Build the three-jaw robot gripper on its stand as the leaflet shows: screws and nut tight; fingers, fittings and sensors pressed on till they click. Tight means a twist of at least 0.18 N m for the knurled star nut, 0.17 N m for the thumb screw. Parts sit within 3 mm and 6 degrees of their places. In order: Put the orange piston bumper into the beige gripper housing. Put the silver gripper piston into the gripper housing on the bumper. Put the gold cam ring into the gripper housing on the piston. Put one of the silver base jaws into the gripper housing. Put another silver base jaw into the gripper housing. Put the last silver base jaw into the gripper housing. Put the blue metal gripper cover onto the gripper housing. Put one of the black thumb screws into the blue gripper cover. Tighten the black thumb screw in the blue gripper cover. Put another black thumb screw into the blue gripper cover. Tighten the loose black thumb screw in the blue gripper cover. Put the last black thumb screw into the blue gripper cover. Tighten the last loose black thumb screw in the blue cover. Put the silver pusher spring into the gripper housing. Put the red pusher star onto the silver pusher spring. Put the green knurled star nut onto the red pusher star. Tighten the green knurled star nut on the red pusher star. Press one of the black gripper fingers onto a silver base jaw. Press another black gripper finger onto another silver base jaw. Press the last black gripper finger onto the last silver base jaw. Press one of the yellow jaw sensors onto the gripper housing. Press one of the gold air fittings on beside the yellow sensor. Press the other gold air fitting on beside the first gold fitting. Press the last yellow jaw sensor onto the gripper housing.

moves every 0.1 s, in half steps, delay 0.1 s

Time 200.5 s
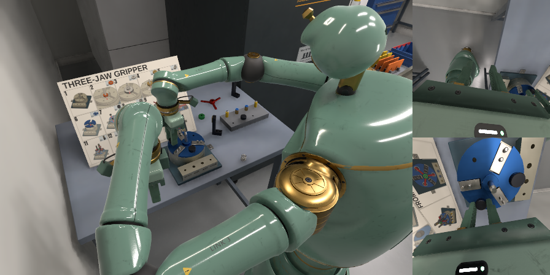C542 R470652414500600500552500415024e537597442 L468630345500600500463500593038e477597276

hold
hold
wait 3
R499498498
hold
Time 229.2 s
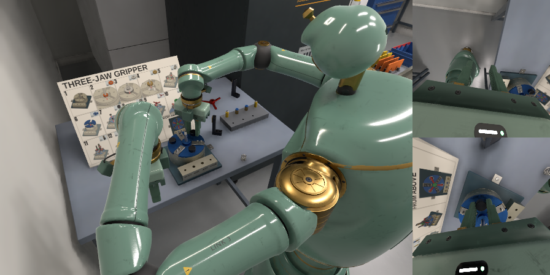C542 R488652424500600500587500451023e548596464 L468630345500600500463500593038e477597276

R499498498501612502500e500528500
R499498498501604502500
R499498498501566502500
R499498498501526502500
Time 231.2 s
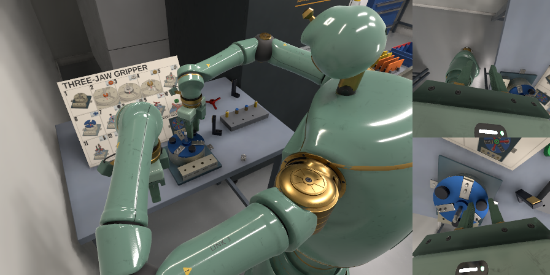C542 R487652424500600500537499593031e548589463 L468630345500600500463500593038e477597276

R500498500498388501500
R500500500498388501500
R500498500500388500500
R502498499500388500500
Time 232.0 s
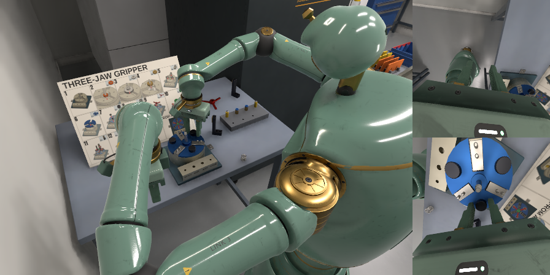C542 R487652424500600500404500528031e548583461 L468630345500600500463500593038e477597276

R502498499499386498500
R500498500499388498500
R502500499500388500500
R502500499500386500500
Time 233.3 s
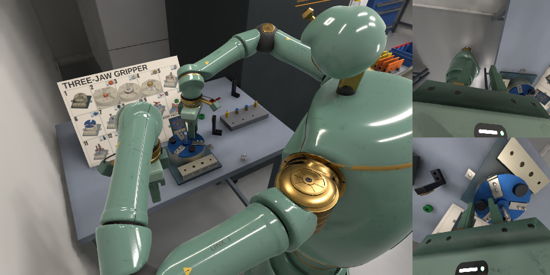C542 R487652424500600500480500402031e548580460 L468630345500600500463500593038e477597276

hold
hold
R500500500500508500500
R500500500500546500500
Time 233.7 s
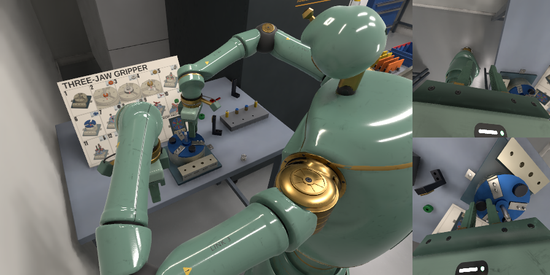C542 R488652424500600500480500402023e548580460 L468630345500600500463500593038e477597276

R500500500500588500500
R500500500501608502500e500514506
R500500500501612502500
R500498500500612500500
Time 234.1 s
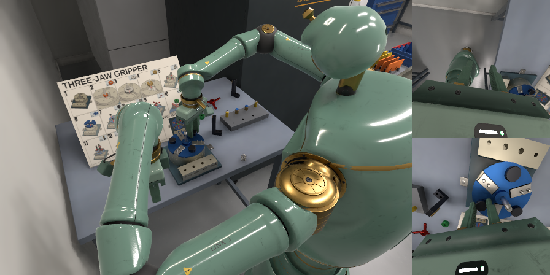C542 R488652424500600500432500426023e548581461 L468630345500600500463500593038e477597276

R500500500500612500500
R500500500500612500500
R500500500501612502500
R500498500501612502500
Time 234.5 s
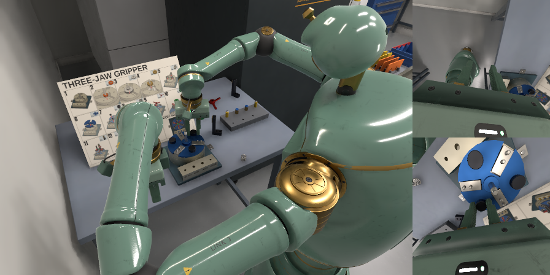C542 R487652424500600500400500500023e548583461 L468630345500600500463500593038e477597276

R502498499500612500500
R502498499502612499500
R502498499503614501500
R502498499501614502500
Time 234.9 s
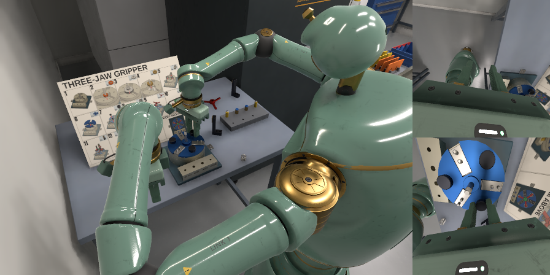C542 R487652424500600500433500574023e548585462 L468630345500600500463500593038e477597276

R502498499501612502500
R502498499500612500500
R502498499500612500500e499520504
R502498499500612500500
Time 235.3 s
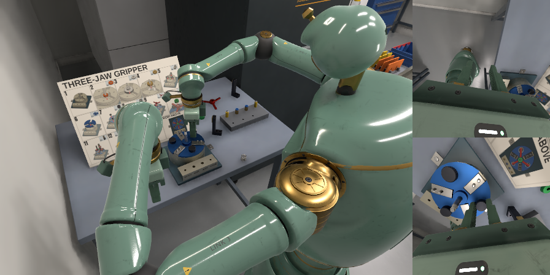C542 R487652424500600500509500600023e548587463 L468630345500600500463500593038e477597276

R502498499500612500500
R502498499500612500500
R501498497500612500500
R501498497500612500500
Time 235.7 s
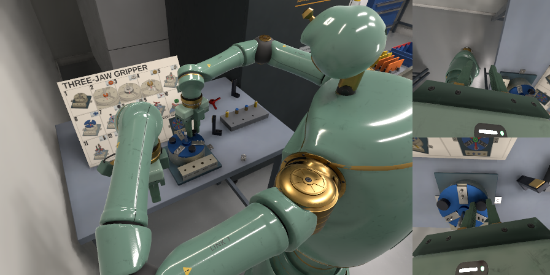C542 R487652424500600500580500561023e548591464 L468630345500600500463500593038e477597276

R501498497500612500500
R501498497500614500500
R501498497500612500500
R499498498500612500500
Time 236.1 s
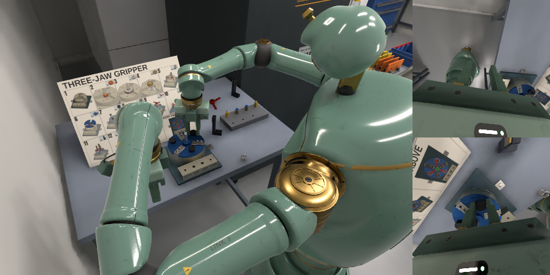C542 R488652424500600500598500481023e548595464 L468630345500600500463500593038e477597276

R499498498500612500500
R499498498501612502500
R499498498501604502500
R499498498501566502500
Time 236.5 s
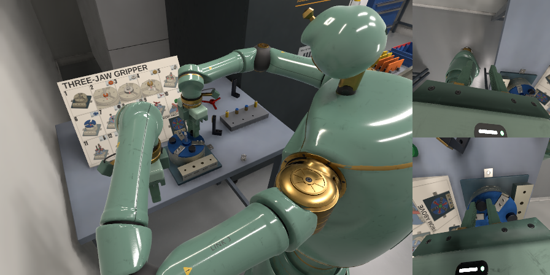C542 R488652424500600500553500415023e548599464 L468630345500600500463500593038e477597276

hold
R499498498500504500500
hold
hold
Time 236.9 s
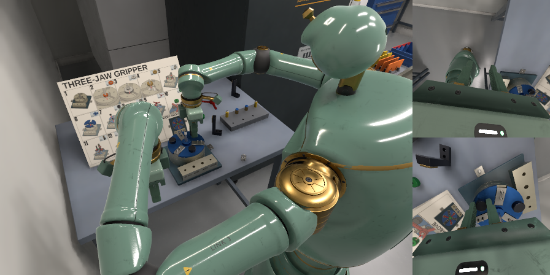C542 R488652424500600500525500403023e548600464 L468630345500600500463500593038e477597276

R499498498500456500514
R499498498500414500508e500488500
R500498500500396500500
R502498499500396500500
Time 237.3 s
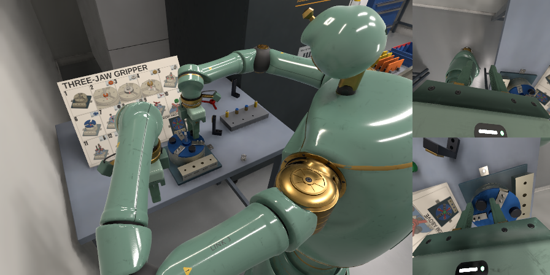C542 R487652424500600500553500415035e548599464 L468630345500600500463500593038e477597276

R502500499500396500500
R500500500500398500500
R500498500500398500500
R502498499500398500500
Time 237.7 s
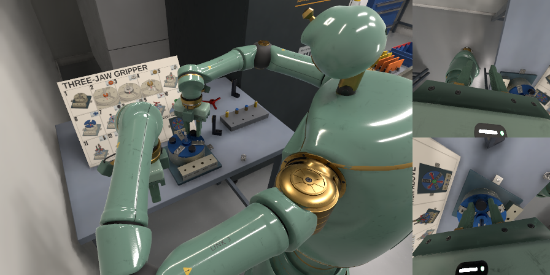C542 R487652424500600500597500475031e548595464 L468630345500600500463500593038e477597276

R502498499500398500500
R502498499500398500500
R502500499500398500500
R500500500500396500500
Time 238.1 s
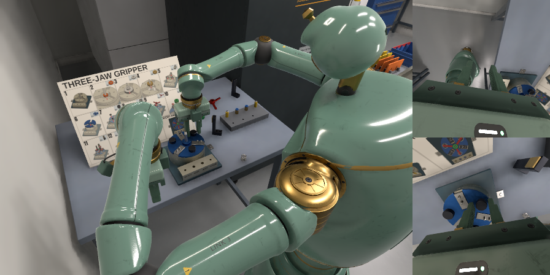C542 R488652424500600500587500549031e548591463 L468630345500600500463500593038e477597276

R501498502500396500500
R502498499500398500500
R502498499500398500500
R500498500499398498500
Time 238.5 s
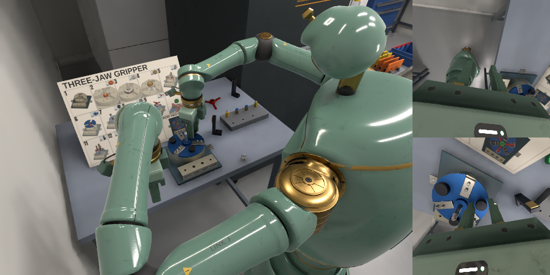C542 R488652424500600500529500596031e548588463 L468630345500600500463500593038e477597276

R500500500499398498500
R500498500500398500500
R503498501500398500500
R502498499498398501500
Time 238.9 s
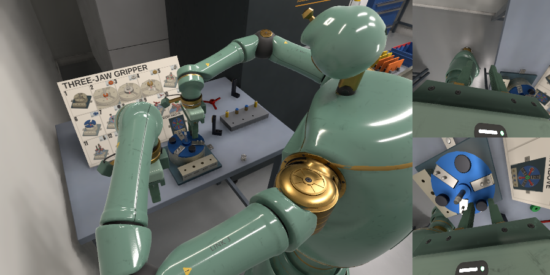C542 R487652424500600501455499590031e548585462 L468630345500600500463500593038e477597276

R502500499498398501500
R500500500500406500500
R500498500500440500500
R502498499500478500500
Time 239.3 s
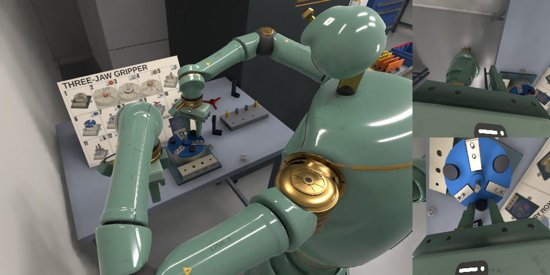C542 R487652424500600500407500536031e548583462 L468630345500600500463500593038e477597276

hold
hold
R500500500500500500469
hold
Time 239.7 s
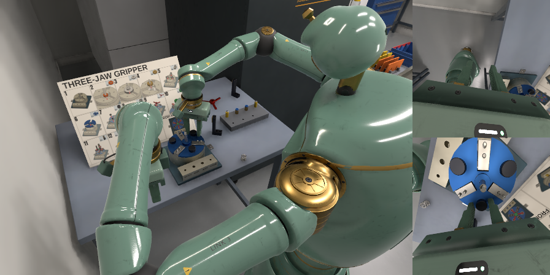C542 R488652424500600500404500527031e548583462 L468630345500600500463500593038e477597276

hold
hold
R502498499500508500500
R502498499500546500500
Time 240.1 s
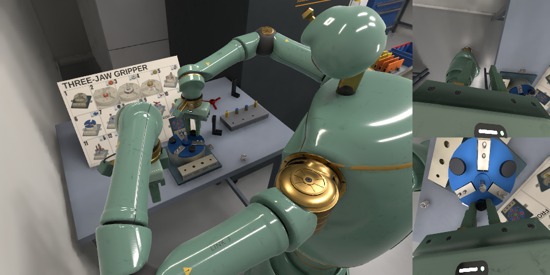C542 R487652424500600500404499527023e548583462 L468630345500600500463500593038e477597276

R502498499500586500500
R502498499500606500500e499516504
R502498499500610500500
R502498499500610500500
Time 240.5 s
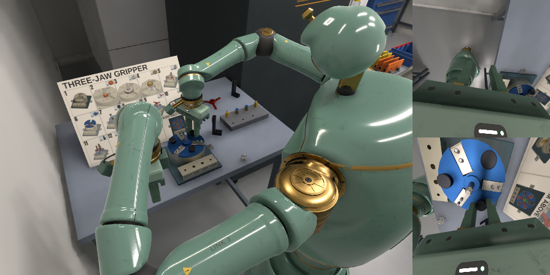C542 R487652424500600500430500572023e548585462 L468630345500600500463500593038e477597276

R502498499500610500500
R502498499500610500500
R502498499500610500500
R502498499500610500500
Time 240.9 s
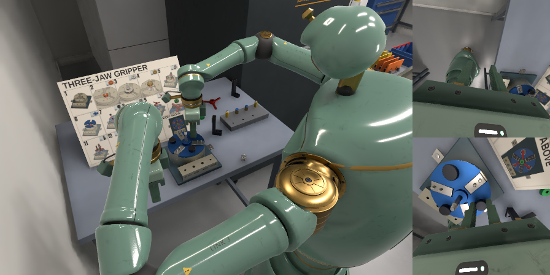C542 R487652424500600500504500600023e548587463 L468630345500600500463500593038e477597276

R502498499501610502500
R502498499501610502500
R502498499500610500500
R501498497500610500500
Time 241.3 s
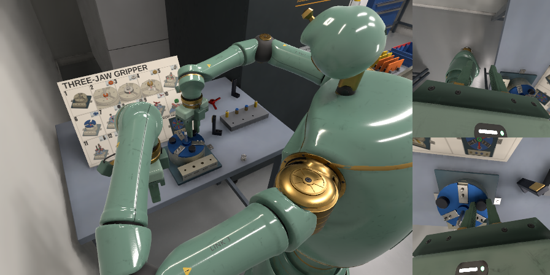C542 R487652424500600500576500565023e548590463 L468630345500600500463500593038e477597276

R499498498500610500500e498524501
R499498498500612500500
R500498500500612500500
R500498500501612502500
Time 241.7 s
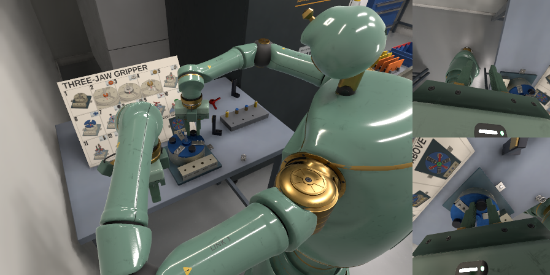C542 R488652424500600500600500491024e548594464 L468630345500600500463500593038e477597276

R500498500501604502500
R500498500500568500500
hold
hold
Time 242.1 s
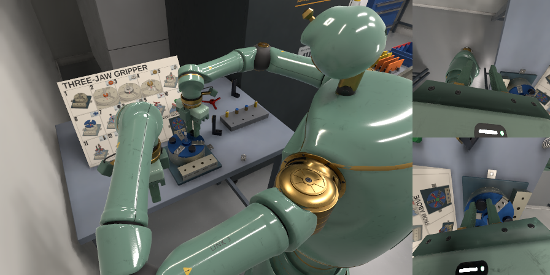C542 R488652424500600500572500430024e548598464 L468630345500600500463500593038e477597276

hold
R500500500501522502500
R500500500501540502500
R500500500500532500500
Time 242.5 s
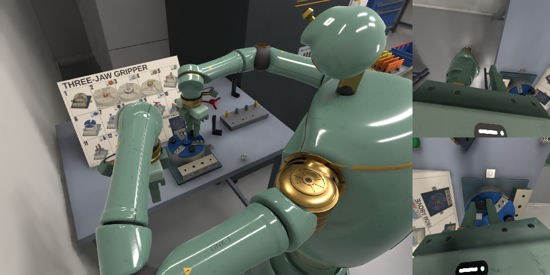C542 R487652424500600500567500425023e548598464 L468630345500600500463500593038e477597276

R502500499500516500500
hold
R502500499500502500500
R502500499500502500515
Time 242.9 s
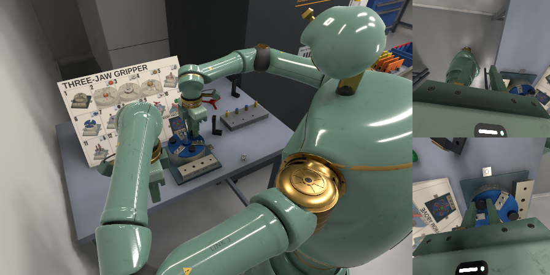C542 R487652424500600500555500417024e548599464 L468630345500600500463500593038e477597276

R502500499500502500509
hold
R500498500500500500500
hold
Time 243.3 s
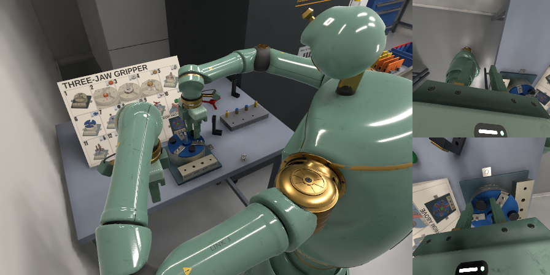C542 R488652424500600500555500416039e548599464 L468630345500600500463500593038e477597276

hold
hold
hold
R503470501 L522504520
R505440507 L544512542
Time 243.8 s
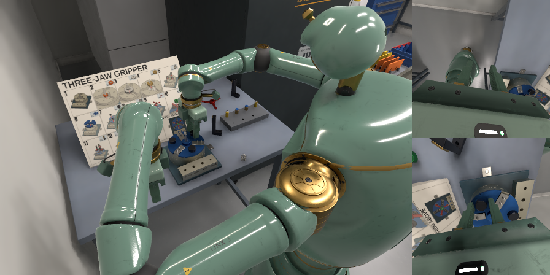C542 R487652424500600500555500416033e548599464 L468630345500600500463500593038e477597276

R511428532 L561516559
R517432562 L571516568
R523448583 L575516573e467506586
R529466594 L577516575
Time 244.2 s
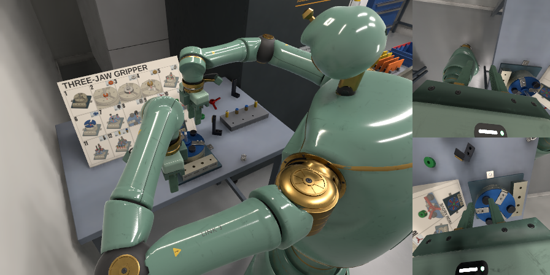C542 R489639431500600500555500416033e552590468 L479634356500600500463500593038e471597287

R530478598 L577516575
R529484600 L576516573
R529486600 L576516573
R529488600 L576516573
